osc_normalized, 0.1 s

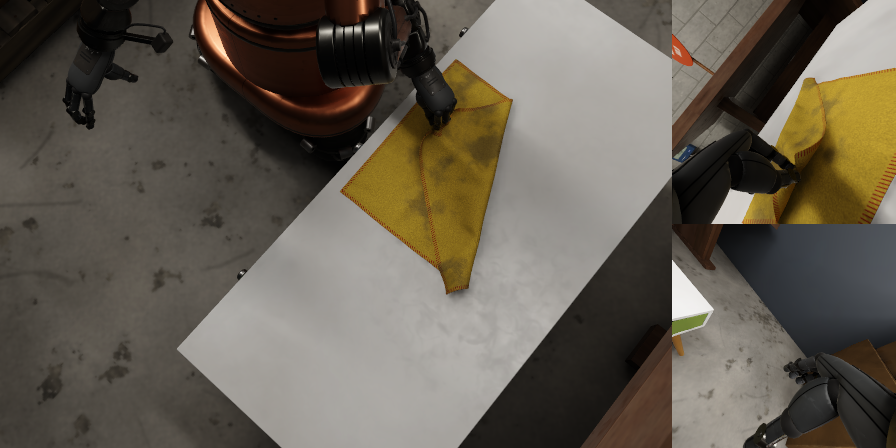R 488 82 715, 0 0 -100, 100 0 0, 81, tips 13 -10 103, 18 89 104, 3 90 105, -11 90 102. L 104 446 499, 5 21 -98, -18 -96 -22, 0, tips 13 -35 105, 13 -46 106, 5 -38 53, -8 -36 47. Camera 595 685 1678, -18 -20 -96, -66 75 -3

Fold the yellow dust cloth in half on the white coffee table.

[0.000, 0.000, 0.000, 0.000, 0.000, 0.000, -1.00, 0.000, 0.000, 0.000, 0.000, 0.000, 0.000, 0.000, 0.000, 0.000, 0.000, 0.000, 0.000, -0.012, -0.099, -0.011, 0.021, -0.003, -0.100, 1.00, 0.000, 0.000, 0.000, 0.000, 0.000, 0.000, 0.000, 0.000, 0.000, 0.000, 0.000, 0.000]
